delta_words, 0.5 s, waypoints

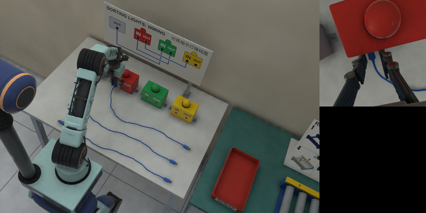R -65 1403 1093, 5 99 9, 89 0 -46, 30. Base. Camera 1468, 11 82 56, 99 -13 0

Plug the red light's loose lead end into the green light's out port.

R right 4 up 46 near 32 cw 9 B501500500
